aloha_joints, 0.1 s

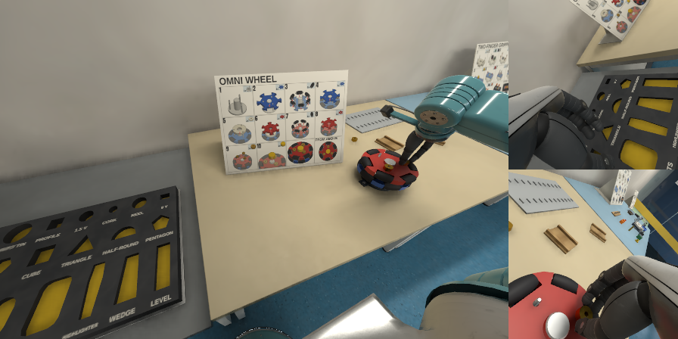R joints 106 102 -87 122 54 -103 97, 362 -582 94, 0 -3 -100, 11 -99 3, 18, tips 15 31 124, 24 64 125, 5 63 125. L joints -11 75 60 131 104 -89 0, 363 361 173, 0 0 -100, -82 58 0, 31, tips 15 -24 125, 24 -70 126, 6 -70 125. Torso joints 208. Base. Head -23 44. Camera 187 -31 415, 66 -27 -70, -38 -92 0
[-0.197, 1.306, 1.055, 2.293, 1.815, -1.549, -0.002, 0.33, 0.015, -0.024, 0.125, 0.024, -0.070, 0.126, 0.006, -0.070, 0.125, 1.859, 1.774, -1.521, 2.123, 0.942, -1.805, 1.695, 0.18, 0.015, 0.031, 0.124, 0.024, 0.064, 0.125, 0.005, 0.063, 0.125, 0.208, 0.000, 0.000, 0.000, -0.393, 0.773]

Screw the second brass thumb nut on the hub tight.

[-0.200, 1.303, 1.054, 2.295, 1.812, -1.548, -0.004, 0.33, 0.015, -0.024, 0.125, 0.024, -0.070, 0.126, 0.006, -0.069, 0.125, 1.476, 1.990, -1.250, 2.169, 1.053, -1.281, 1.264, 0.23, 0.015, 0.028, 0.124, 0.024, 0.066, 0.125, 0.005, 0.065, 0.125, 0.209, 0.000, 0.000, 0.000, -0.391, 0.773]
